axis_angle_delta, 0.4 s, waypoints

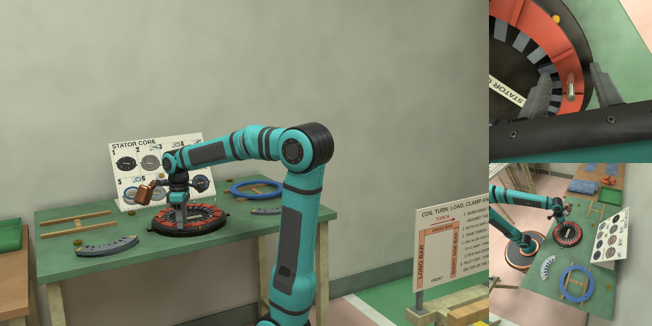R 489 111 44, 0 0 -100, -78 63 0, 49. Base. Camera -961 764 641, 82 -52 -24, -55 -84 -5

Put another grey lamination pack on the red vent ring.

position: 0.0 0.3 3.1; rotation: -0.03 -0.59 0.81 0.7
base: -0.1 0.0 0.0
